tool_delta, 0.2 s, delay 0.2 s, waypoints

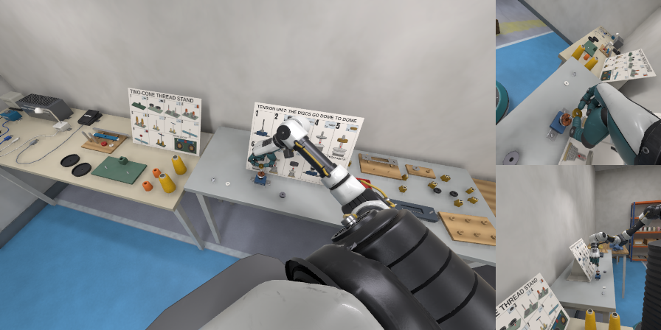R 53 587 481, -1 100 -4, -98 0 18, 8, tips 17 31 106, 18 62 107, 6 45 64, -10 42 57, -21 41 52. Base. Head -32 50. Camera 688, 0 77 64, 100 0 0

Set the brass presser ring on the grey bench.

R500522499499499500492t500503498i501497498m500500500r500500500l501499501 B500500501 E501499
